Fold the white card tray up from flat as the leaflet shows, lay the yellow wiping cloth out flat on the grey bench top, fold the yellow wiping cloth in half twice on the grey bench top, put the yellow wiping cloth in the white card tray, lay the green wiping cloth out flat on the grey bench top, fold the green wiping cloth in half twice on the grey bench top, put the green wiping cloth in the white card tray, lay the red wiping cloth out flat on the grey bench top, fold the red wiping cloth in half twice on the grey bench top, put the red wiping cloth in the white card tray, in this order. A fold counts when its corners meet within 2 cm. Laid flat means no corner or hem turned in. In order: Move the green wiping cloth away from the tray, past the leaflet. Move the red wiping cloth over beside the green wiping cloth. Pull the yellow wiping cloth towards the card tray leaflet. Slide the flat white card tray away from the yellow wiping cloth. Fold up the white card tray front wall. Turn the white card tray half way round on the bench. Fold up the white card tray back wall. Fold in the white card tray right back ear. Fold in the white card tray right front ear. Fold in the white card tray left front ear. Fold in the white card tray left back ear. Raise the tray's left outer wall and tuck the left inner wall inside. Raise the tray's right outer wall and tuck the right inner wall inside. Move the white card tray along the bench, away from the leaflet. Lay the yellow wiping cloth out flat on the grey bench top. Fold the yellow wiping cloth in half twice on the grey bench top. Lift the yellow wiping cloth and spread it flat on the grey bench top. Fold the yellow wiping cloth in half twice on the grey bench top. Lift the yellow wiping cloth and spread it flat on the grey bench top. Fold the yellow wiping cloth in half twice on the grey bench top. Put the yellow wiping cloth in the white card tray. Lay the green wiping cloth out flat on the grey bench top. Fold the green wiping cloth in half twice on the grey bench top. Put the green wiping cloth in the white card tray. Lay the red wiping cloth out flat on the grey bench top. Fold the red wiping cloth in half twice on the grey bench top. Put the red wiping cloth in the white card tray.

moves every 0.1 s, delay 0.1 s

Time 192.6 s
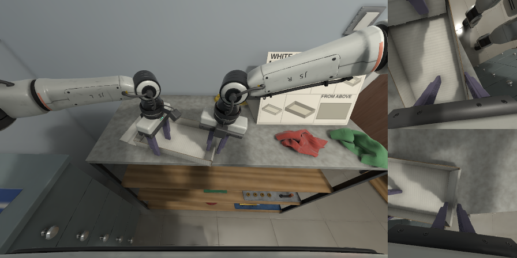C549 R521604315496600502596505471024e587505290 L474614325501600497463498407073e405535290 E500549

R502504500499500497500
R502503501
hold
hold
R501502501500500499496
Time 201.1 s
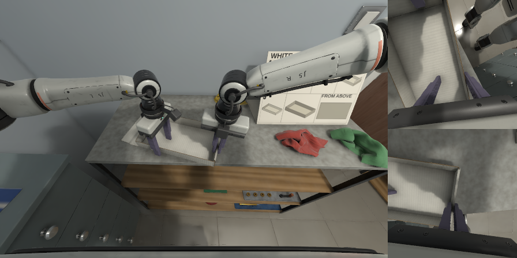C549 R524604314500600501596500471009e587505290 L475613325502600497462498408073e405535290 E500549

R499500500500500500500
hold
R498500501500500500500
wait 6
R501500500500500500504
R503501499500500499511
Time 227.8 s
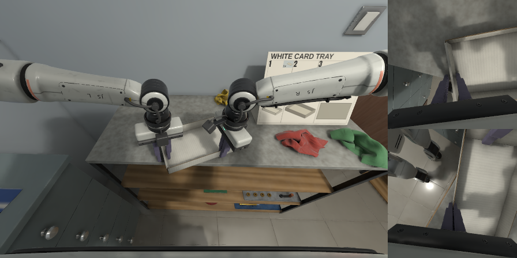C549 R528608313497600503465496594001e596516290 L469612310491600498594509533023e410523291 E500549

hold
hold
L499499501500500502494
L500500502500500502491
L501500502500500501500
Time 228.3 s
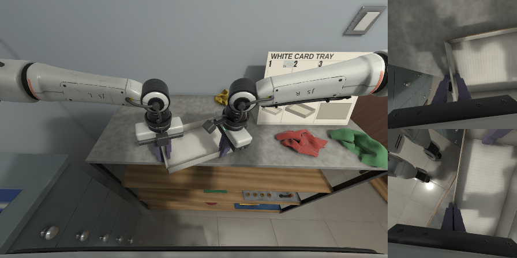C549 R528608313497600503465496594001e596516290 L469612310490599498594510533022e410523291 E500549

L501500502500500500486
hold
L499500501
hold
L499500501500500501495
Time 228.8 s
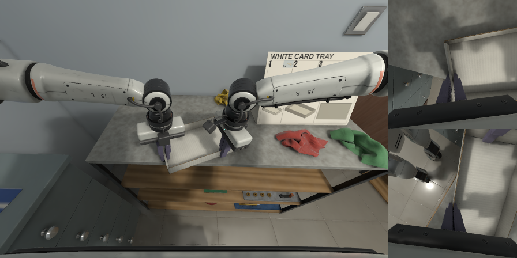C549 R529608313497600503465496594001e596516290 L470612310490599498594510534009e411523292 E500549

L500500501500500501495
hold
hold
hold
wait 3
L499500500500501501500
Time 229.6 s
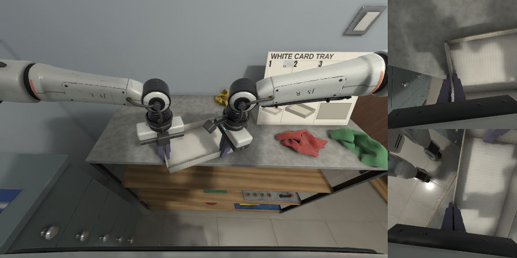C549 R529608313497600503465496594001e597516290 L470612311491600499594509534008e411523292 E500549

L499500500500501499500
L499500500501500498500
L499500500501500497500
L499499500501501497500
L499499500501501497500
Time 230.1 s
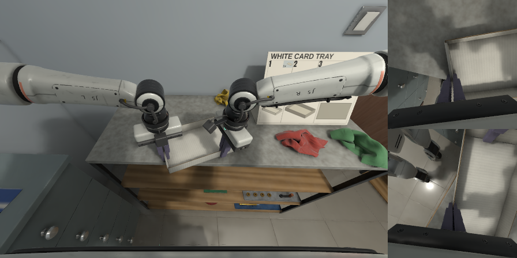C549 R529608313497600503465496594001e597516290 L471612311497600501594503534006e407524290 E500549

L499499500501500497500
hold
hold
hold
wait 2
L500499501500501499506e500496499
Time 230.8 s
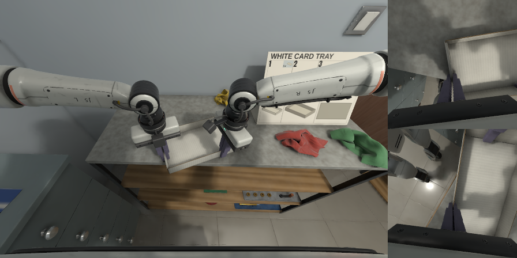C549 R529608313497600503465496594001e596516290 L471612310500600503594499534006e404524289 E500549

hold
L501499501
hold
L501500501500500500500
hold
L501502502
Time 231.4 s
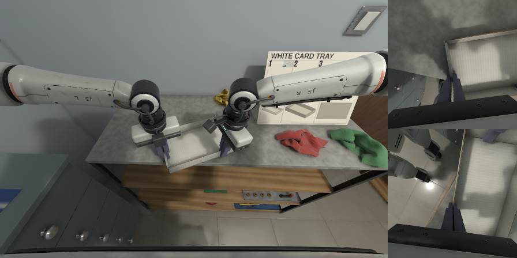C549 R529607313497600503465496594001e597516290 L471612311500600502594499534006e405523289 E500549

L501504502
L501505502
L501507502
L501508502
L501508501499501501500
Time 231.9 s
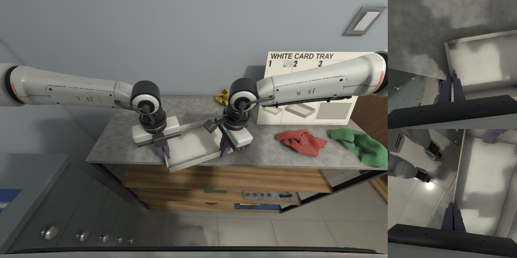C549 R529607313497600503465496594001e597516290 L471613311500600503594499534007e405523289 E500549

L501508501
L501508501
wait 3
L501504501500500500490
L501501501500500500516
hold
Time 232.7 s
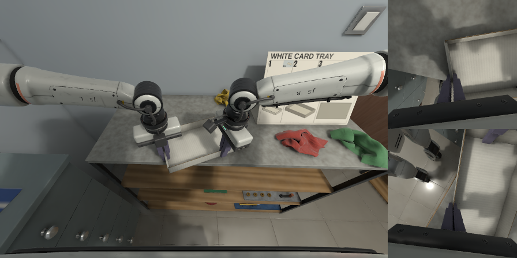C549 R529607313497600503465496594001e597516290 L471613311499600502594501534006e406523290 E500549

hold
hold
hold
hold
hold
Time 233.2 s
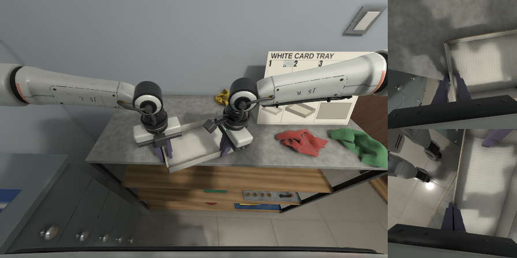C549 R529607313497600503465496594001e597516289 L471613311499600502594501534022e406523290 E500549

hold
R502504499499500499514
R502502499499500499516
R502501500
R501500500499500499524 L500500500
hold
R499499500
hold
